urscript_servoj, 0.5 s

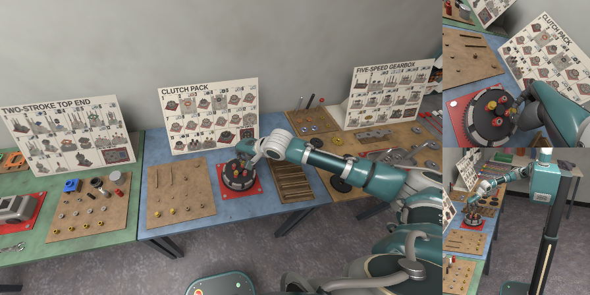R joints 37 59 -62 107 48 -44 20, 504 -179 902, 0 -1 -100, 86 51 0, 1, tips 14 35 124, 17 57 125, 7 45 63, -10 42 56, -22 41 51. Torso joints 814. Base. Head -11 53. Camera 126 -20 1527, 59 -11 -80, -19 -98 0
servoj([0.6516, 1.0253, -1.0860, 1.8644, 0.8372, -0.7676, 0.3424])
rq_move(252)
set_thumb([0.014, 0.035, 0.124])
set_index([0.017, 0.057, 0.125])
set_middle([0.007, 0.045, 0.063])
set_ring([-0.010, 0.042, 0.056])
set_little([-0.022, 0.041, 0.051])
set_torso([0.814])
set_base([0.000, 0.000, 0.0000])
set_head([-0.1924, 0.9243])

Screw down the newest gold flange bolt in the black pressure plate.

servoj([0.4148, 0.6952, -0.8041, 1.9421, 0.1435, -1.5326, 1.3178])
rq_move(255)
set_thumb([0.017, 0.045, 0.121])
set_index([0.018, 0.046, 0.121])
set_ring([-0.010, 0.044, 0.055])
set_little([-0.021, 0.041, 0.051])
